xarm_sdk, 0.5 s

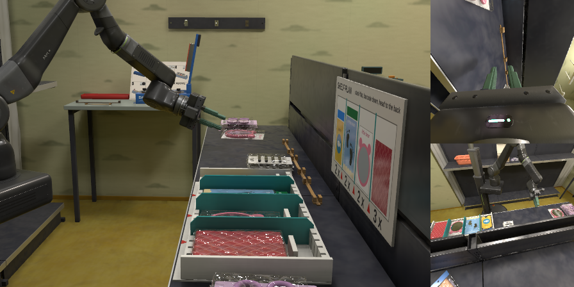R 570 -468 80, 27 -89 -36, 10 -35 93, 24. Base. Camera -819 -1061 342, 89 39 -22, 40 -92 0
arm.set_servo_cartesian([570.0, -468.3, 79.8, 111.3, 0.0, 16.7])
arm.set_gripper_position(188)
base.move(0.0, 0.0, 0.0)

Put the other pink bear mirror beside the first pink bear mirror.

arm.set_servo_cartesian([684.7, -449.8, 72.4, 114.9, 0.1, 16.2])
base.move(0.1, -0.1, 0.0)
